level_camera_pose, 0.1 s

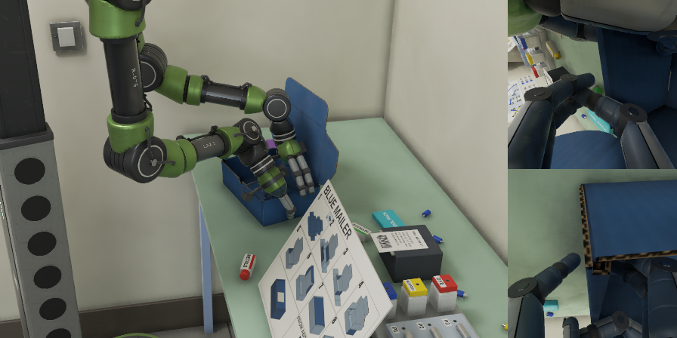R 80 1012 1612, 32 91 26, -52 -6 85, 29, tips 0 -22 146, 12 24 147, -12 23 147. L 133 960 1616, 34 59 -73, -1 78 62, 0, tips 0 -13 137, 12 -6 146, -12 -6 146. Base. Camera 1043, 0 48 87, 100 0 0
R520753653532591526448494585029t500500500i500500500m500500500 L533740654534559427499578562000t500500500i500500500m500500500 B500500500

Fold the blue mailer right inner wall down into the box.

R521754652532591526448494585022t500505500i500498500m500495500 L532744654538558428495579561000t500508504i500509497m500509497
